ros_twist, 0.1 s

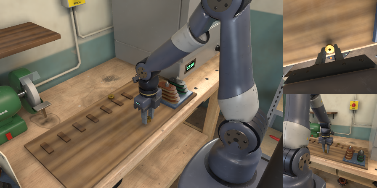R 393 21 931, 0 0 -100, 1 -100 0, 29. Base. Camera -35 562 1536, 53 -62 -58, -76 -65 0

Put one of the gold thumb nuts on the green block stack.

twist: {linear: {x: 0.025, y: -0.175, z: 0.121}, angular: {x: 0.00, y: 0.00, z: 0.00}}
gripper: {position: 0.000}
cmd_vel: {linear: {x: 0.000, y: 0.000}, angular: {z: 0.00}}
